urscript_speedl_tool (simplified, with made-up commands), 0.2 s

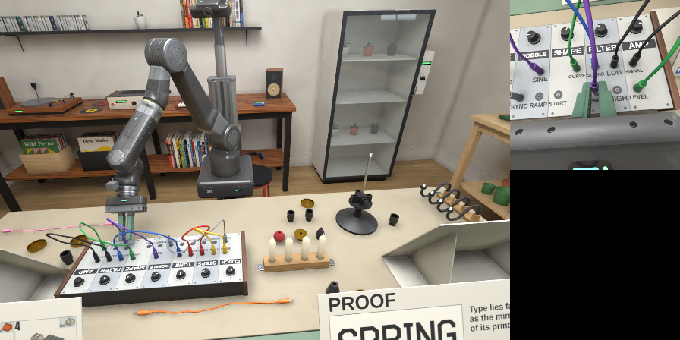R -408 568 608, 5 74 -68, -100 0 -7, 10. Base. Camera 668, -1 49 87, 100 2 0

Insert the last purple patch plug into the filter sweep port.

speedl(in_tool([-0.005, 0.011, 0.016, 0.00, 0.00, 0.00]), a=5)
rq_move(255)
set_base([0.000, 0.000, 0.00])
